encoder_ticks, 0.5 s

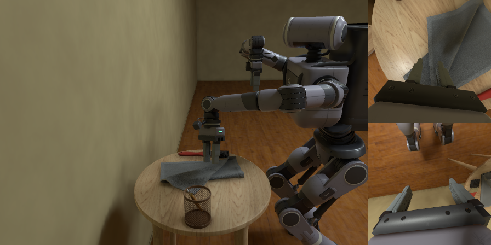R joints 111 16 -77 106 -64 101 -84, 311 -33 968, 0 0 -100, 0 100 0, 94. L joints 104 48 -115 80 -96 88 76, 514 414 792, 0 34 -94, 71 -67 -24, 36. Torso joints 220. Camera 493 1407 1312, 11 -93 -35, -99 -11 -3
3315,2229,1175,3258,1315,3202,1087,94,3234,2598,742,2963,960,3048,2911,36,220

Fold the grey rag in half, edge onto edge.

3315,2229,1175,3258,1316,3203,1087,94,3181,2624,779,2753,990,2928,2873,36,220
